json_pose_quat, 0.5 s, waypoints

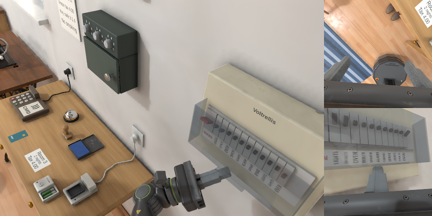R 434 -756 1279, 20 -88 42, -97 -23 0, 0. L 642 233 1094, 0 0 -100, 0 -100 0, 110. Camera 32 -595 1801, 77 2 -64, 7 -100 6
{"right": {"position": [0.434, -0.756, 1.279], "rotation": [0.525, 0.420, -0.334, 0.660], "gripper": 0.000}, "left": {"position": [0.642, 0.233, 1.094], "rotation": [0.001, -1.000, 0.000, 0.001], "gripper": 0.110}}

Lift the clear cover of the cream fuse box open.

{"right": {"position": [0.406, -0.728, 1.308], "rotation": [0.558, 0.386, -0.328, 0.657]}, "left": {"rotation": [0.000, -1.000, 0.000, 0.000]}}
